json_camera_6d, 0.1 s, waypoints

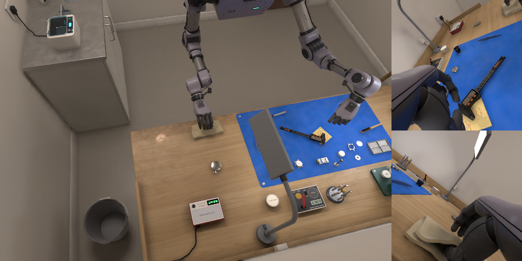R 64 -27 1330, 17 87 47, 28 41 -87, 27, tips 15 26 124, 22 68 125, 5 69 125, -13 68 122, -33 69 109. L 672 -51 1258, -4 49 87, 66 -64 39, 4, tips 15 -33 108, 22 -60 109, 5 -44 74, -11 -40 66, -27 -38 59. Base. Camera 1178, 2 -48 -88
{"right": {"position": [0.064, -0.027, 1.330], "rotation": [0.946, -0.276, 0.172, 0.278, 0.411, -0.868], "gripper": 0.027, "thumb": [0.015, 0.026, 0.124], "index": [0.022, 0.068, 0.125], "middle": [0.005, 0.069, 0.125], "ring": [-0.013, 0.068, 0.122], "little": [-0.033, 0.069, 0.109]}, "left": {"position": [0.672, -0.051, 1.258], "rotation": [-0.752, -0.588, 0.298, 0.659, -0.645, 0.388], "gripper": 0.004, "thumb": [0.015, -0.033, 0.108], "index": [0.022, -0.060, 0.109], "middle": [0.005, -0.044, 0.074], "ring": [-0.011, -0.040, 0.066], "little": [-0.027, -0.038, 0.059]}, "base": [0.000, 0.000, 0.000]}

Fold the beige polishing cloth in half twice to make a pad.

{"right": {"position": [0.059, -0.050, 1.331], "rotation": [0.947, -0.273, 0.169, 0.274, 0.413, -0.869], "gripper": 0.030, "thumb": [0.015, 0.024, 0.124], "index": [0.022, 0.068, 0.125], "middle": [0.005, 0.068, 0.125], "ring": [-0.013, 0.068, 0.122], "little": [-0.033, 0.069, 0.109]}, "left": {"position": [0.672, -0.051, 1.259], "rotation": [-0.757, -0.584, 0.294, 0.652, -0.645, 0.398], "gripper": 0.004, "thumb": [0.015, -0.032, 0.108], "index": [0.022, -0.060, 0.109], "middle": [0.005, -0.043, 0.073], "ring": [-0.011, -0.040, 0.066], "little": [-0.027, -0.038, 0.058]}, "base": [-0.001, 0.000, 0.001]}
